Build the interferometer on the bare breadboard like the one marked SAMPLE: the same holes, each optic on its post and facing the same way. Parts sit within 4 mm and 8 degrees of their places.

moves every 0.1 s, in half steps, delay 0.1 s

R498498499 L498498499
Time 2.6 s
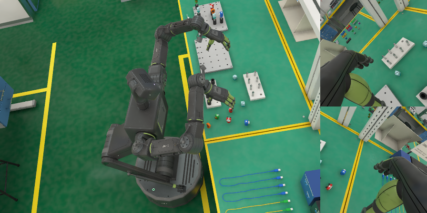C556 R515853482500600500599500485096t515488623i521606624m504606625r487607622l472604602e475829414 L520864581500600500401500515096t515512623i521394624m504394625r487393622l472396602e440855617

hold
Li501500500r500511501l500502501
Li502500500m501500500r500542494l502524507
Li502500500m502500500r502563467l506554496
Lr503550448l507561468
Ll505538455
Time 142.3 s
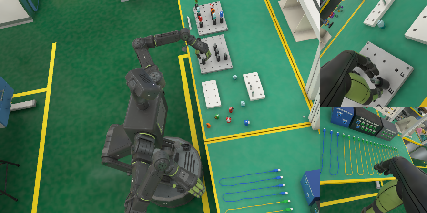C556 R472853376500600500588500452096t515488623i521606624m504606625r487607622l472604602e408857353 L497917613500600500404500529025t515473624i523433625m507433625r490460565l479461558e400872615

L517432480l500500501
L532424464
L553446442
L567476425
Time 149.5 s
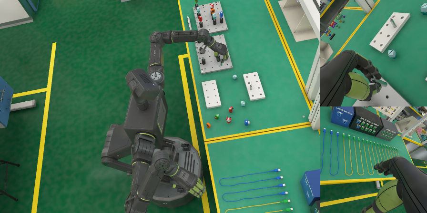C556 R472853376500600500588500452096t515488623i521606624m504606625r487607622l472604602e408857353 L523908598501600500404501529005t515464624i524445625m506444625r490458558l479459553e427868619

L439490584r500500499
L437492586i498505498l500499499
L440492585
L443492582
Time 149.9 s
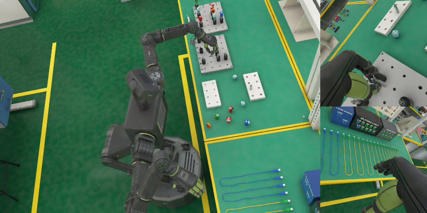C556 R472853376500600500588500452096t515488623i521606624m504606625r487607622l472604602e408857353 L507906619500600500404500529004t515464624i524444626m506444625r490458558l478459553e411868618

L446498577
L452502572
L467510552
L482514531
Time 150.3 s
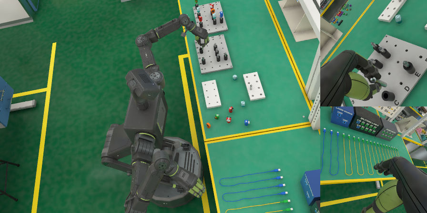C556 R472853376500600500588500452096t515488623i521606624m504606625r487607622l472604602e408857353 L495906636501600500404501529004t515464624i524444625m506444625r490458558l478459552e406869617

L494510515
hold
hold
hold
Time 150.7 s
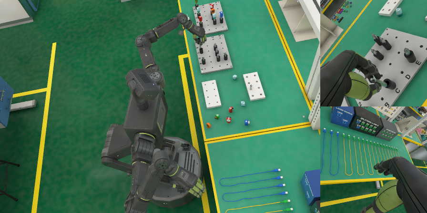C556 R472853376500600500588500452096t515488623i521606624m504606625r487607622l472604602e408857353 L494908639500600500404500530004t515464624i524444625m506444625r490458558l478459552e406869616

hold
hold
L504498495
hold
hold
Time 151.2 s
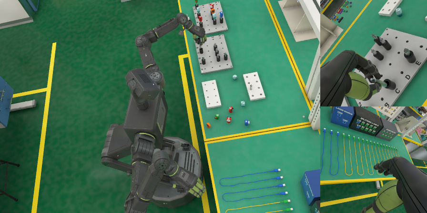C556 R472853376500600500588500452096t515488623i521606624m504606625r487607622l472604602e408857353 L494908639500600500404500530004t515464624i524444625m506444625r490458558l478459552e406869616

hold
L505502496
L508506493
L508512493
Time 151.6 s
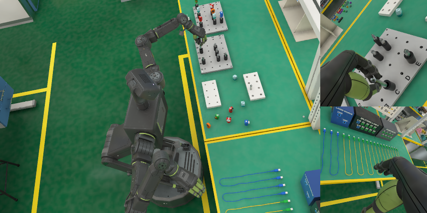C556 R472853376500600500588500452096t515488623i521606624m504606625r487607622l472604602e408857353 L495909638500600500404500529004t515464624i524444625m506444625r490458558l478459552e406869617

L504516498
L503510500
hold
hold
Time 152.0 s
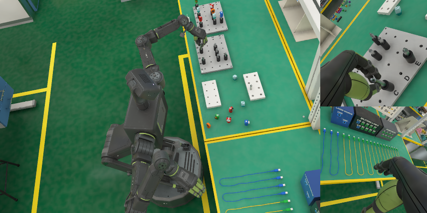C556 R472853376500600500588500452096t515488623i521606624m504606625r487607622l472604602e408857353 L495912638500600500404500529004t515464624i524444625m506444625r490458558l478459552e406869617

hold
L501512498
L500524497
L498526499e494512501
L498522499
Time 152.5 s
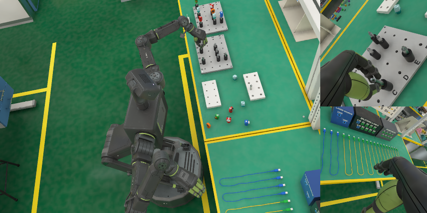C556 R472853376500600500588500452096t515488623i521606624m504606625r487607622l472604602e408857353 L495915638500600500404500529004t515464624i524444625m506444625r490458558l478459552e405871616

L501512498
L501504498
hold
hold
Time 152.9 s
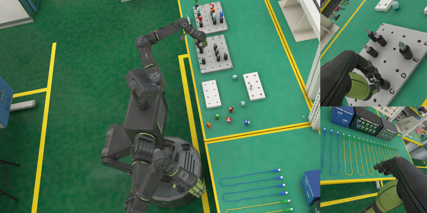C556 R472853376500600500588500452096t515488623i521606624m504606625r487607622l472604602e408857353 L494918638500600500404500529004t515464624i524444625m506444625r490458558l478459552e405871616

L501498498t500496499i499503499m500501500
Lt500499500i500501500m500501500
Lt500502500i500498500m500498500
Lt500504500i500496500m500495500
Lt500510500i501489500m500489500r500500502l500500502
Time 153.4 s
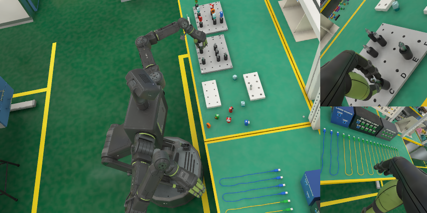C556 R472853376500600500588500452096t515488623i521606624m504606625r487607622l472604602e408857353 L494918638500600500404500529008t515465625i524443626m506443625r490458558l478459552e405871616

Li500490500r500502503
Lt500505500i500494500r500503504l501503503
Lm500499500r500502504l501502503
Ll500500503
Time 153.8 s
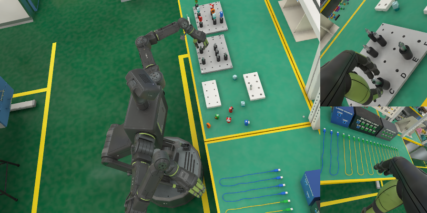C556 R472853376500600500588500452096t515488623i521606624m504606625r487607622l472604602e408857353 L494918638500600500404500529026t515474625i524433626m506433625r490461562l478460555e405871616

Lr500500502l500500503
L501486498r500500502
L501464498
L509444487r500499501l501500501
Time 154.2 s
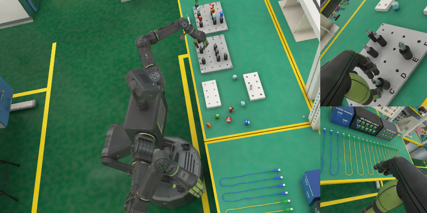C556 R472853376500600500588500452096t515488623i521606624m504606625r487607622l472604602e408857353 L494916638500600500404500529026t515474625i524433626m506433625r490461565l478461559e405871616

L524428471r500499501
L541434451
L555460431
L563482420
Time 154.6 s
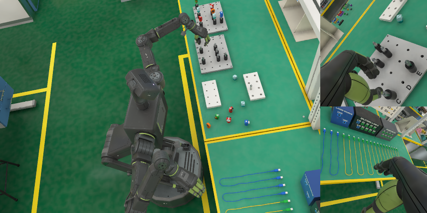C556 R472853376500600500588500452096t515488623i521606624m504606625r487607622l472604602e408857353 L500902630500600500404500529026t515474625i524433626m506433625r490460566l479461559e410868618

L567496415
L567502415
L567506412
L568508414
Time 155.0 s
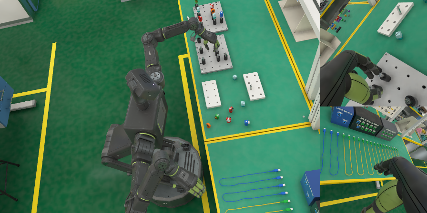C556 R472853376500600500588500452096t515488623i521606624m504606625r487607622l472604602e408857353 L515902612500600500404500529026t515474625i524433626m506433625r490460566l479461559e421867619

L570508415
L571508416
L571508413
L571506413
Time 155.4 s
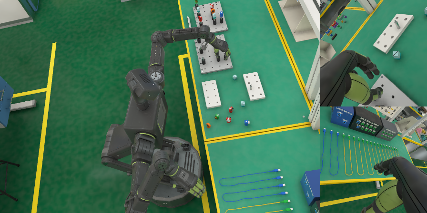C556 R472853376500600500588500452096t515488623i521606624m504606625r487607622l472604602e408857353 L530904593500600500404500529026t515474625i524433626m506433625r490460566l479461559e439869618

L567508415
L566508417
L566508417e584510470
L566508417e584508463
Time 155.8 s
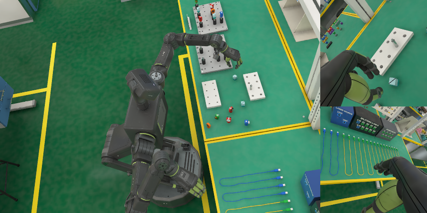C556 R472853376500600500588500452096t515488623i521606624m504606625r487607622l472604602e408857353 L546906575500600500404500529026t515474625i524433626m506433625r490460566l479461559e458873613

L566510417e581506457
L562514419
L560512425
L547516443
